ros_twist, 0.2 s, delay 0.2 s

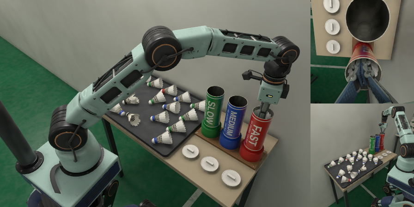R 481 -452 206, 0 0 -100, 99 17 0, 0. Camera -214 -517 845, 60 46 -66, 56 -82 -6

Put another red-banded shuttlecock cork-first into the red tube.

twist: {linear: {x: 0.000, y: 0.000, z: -0.014}, angular: {x: 0.00, y: 0.00, z: 0.00}}
gripper: {position: 0.001}
